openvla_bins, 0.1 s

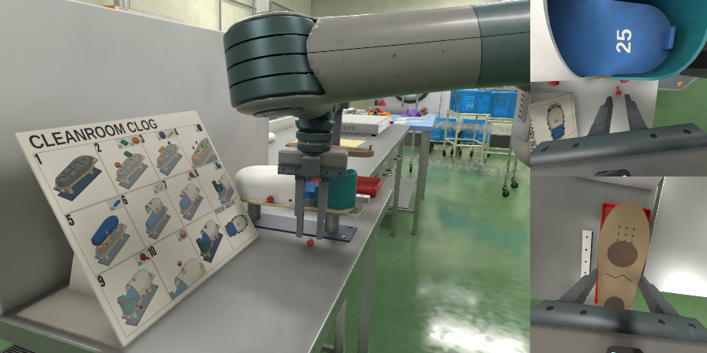R 206 -88 1304, -2 97 23, 40 -21 89, 93. L 90 110 850, -2 97 24, 97 7 -21, 28. Base. Camera 339, 1 -97 -23

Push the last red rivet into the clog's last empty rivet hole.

128 128 128 128 128 128 165 128 128 128 128 128 128 56 128 128 128
